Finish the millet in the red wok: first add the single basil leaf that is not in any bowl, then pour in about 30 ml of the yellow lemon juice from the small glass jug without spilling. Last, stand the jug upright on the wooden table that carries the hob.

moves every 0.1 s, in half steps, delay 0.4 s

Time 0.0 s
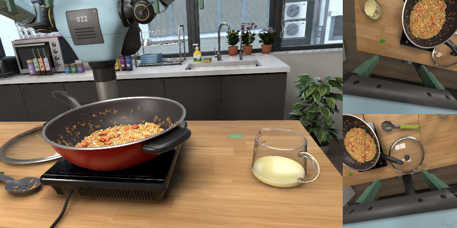C520 R403483436500600500402500518110e344458471 L506493429500600500402500518110e538445496

hold
L502500499
L508504499500494500500
L520508497498486501500
L535514497496478501500e513512513
L547520497496470501500e515514518
L556528496497462503500e518520521
L564538497497454503500e520524523
L573546498497448503500e525534525
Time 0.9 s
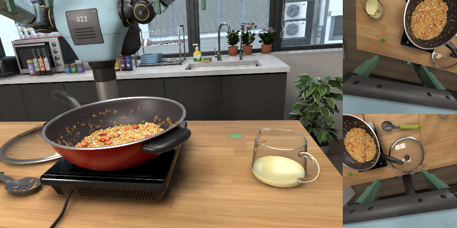C520 R403483436500600500402500518110e344458471 L508493429500600499401500513110e539446497

L577556502497444503500e525542525
L575568504497442505500e525546523
L570578506499442504500
L563586506501442504500
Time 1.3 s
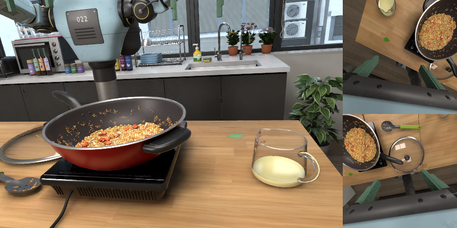C520 R403483436500600500402500518110e344458471 L520500428498600496401498485110e543450501

L555594507504442505500e516556511
L545598508504444505500e514562504
L534600506505448503500e510562499
L520598504504452501500e506556494
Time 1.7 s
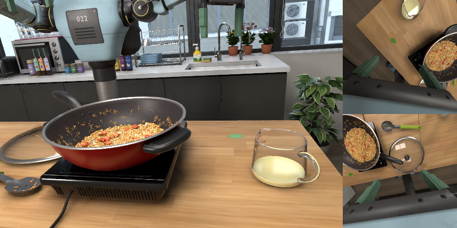C520 R403483436500600500402500518110e344458471 L536514429497600494417494445110e548460506

L511596502504456501500e503548491
L503590501506462498500e502546487
L497584499506468498500
L492574494503472497500
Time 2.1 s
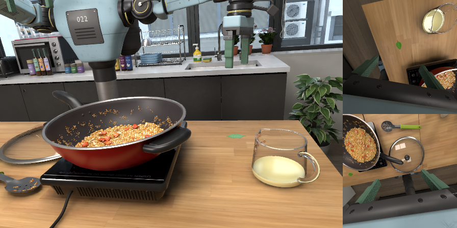C520 R403483436500600500402500518110e344458471 L546535430495600495447493415110e551473507

L490562495503476497500
L488550496503482497500e495526485
L490540495501486497500e496512482
L494528494499490496500
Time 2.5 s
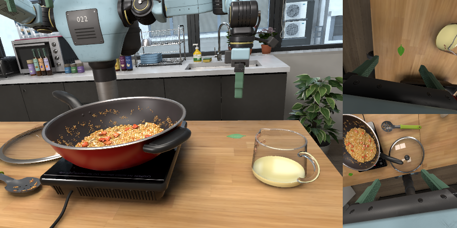C520 R403483436500600500402500518110e344458471 L547555430497600498474497403110e551484504

L495518497501492497500
L496510501
hold
hold
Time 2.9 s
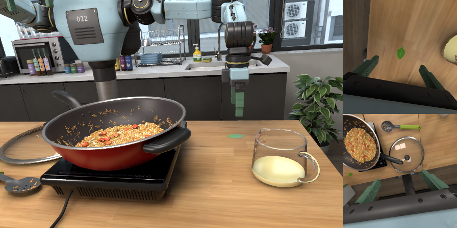C520 R403483436500600500402500518110e344458471 L545567429499600500489500401110e550490501

L500502500
L500504500500500500492
L500512500
L502518499500500500482
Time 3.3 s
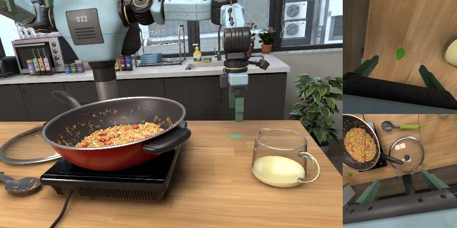C520 R403483436500600500402500518110e344458471 L544569429500600500493500400110e549491499

L502524499
L502528499500500500490
L503530501
L502530499500500500490
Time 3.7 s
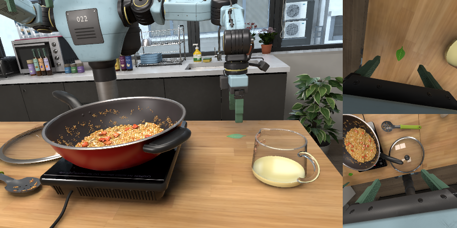C520 R403483436500600500402500518110e344458471 L544571429500600500493500400096e549492499

L502530499
L502528499498500501489
L500528500
L500528500500500500494
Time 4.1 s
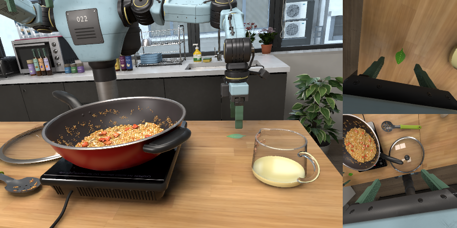C520 R403483436500600500402500518110e344458471 L545577429500600500493500400075e548494498

L502524499
L503520501
L500514500
L500506500
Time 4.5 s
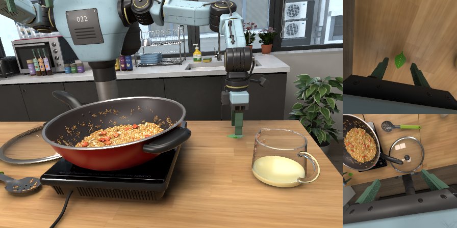C520 R403483436500600500402500518110e344458471 L545584429500600500493500400054e548497497

L500502500
hold
hold
hold
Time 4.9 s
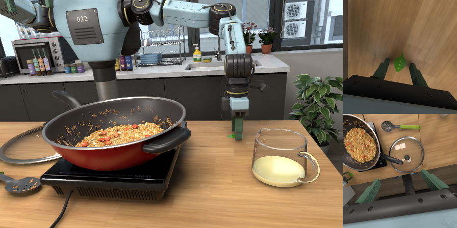C520 R403483436500600500402500518110e344458471 L545587428500600500493500400054e547500496

L500502500
L500504500
L500506500
hold
L500504500
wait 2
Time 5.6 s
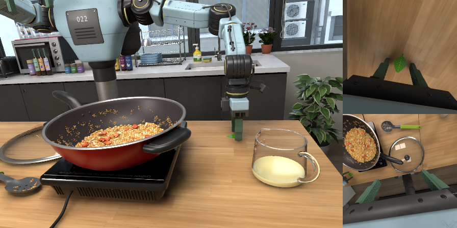C520 R403483436500600500402500518110e344458471 L545588428500600500493500400054e547500496

L500504500500500500497
hold
L500504500500500500497
hold
L500504500500500500497
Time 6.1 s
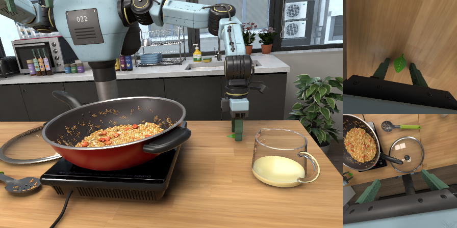C520 R403483437500600500402500518110e344458471 L545588428500600500493500400054e546500495

hold
L500504500500500500497
hold
L500504500500500500497
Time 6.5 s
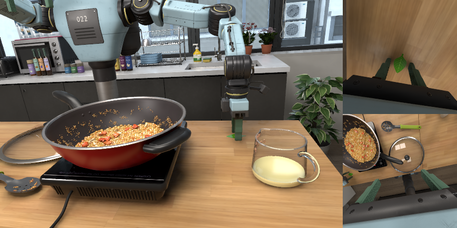C520 R403483436500600500402500518110e344458471 L545588428500600500493500400045e546500495

hold
L500504500500500500497
hold
L500504500500500500497
